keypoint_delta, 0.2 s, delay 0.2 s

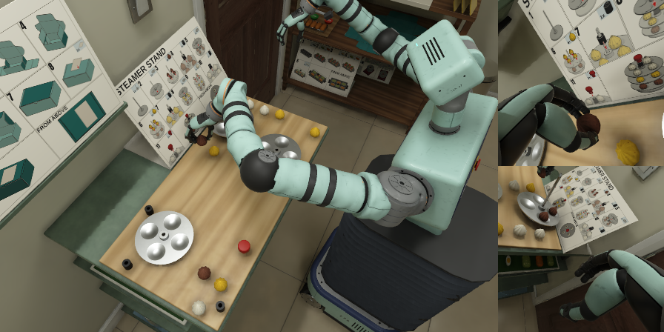R 155 768 1110, 0 100 0, -99 0 -17, 45, tips 12 11 105, 20 68 105, 5 68 106. L -135 842 720, 0 100 0, 99 0 17, 27, tips 12 -20 104, 21 -58 105, 5 -60 105. Base. Camera 1795, 1 81 59, 100 -1 0

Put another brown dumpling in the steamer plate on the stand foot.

R500500501505500500496500498t500500500i500500500 L548507577486499497516499503t500491498i499505499m500506498 B500500500
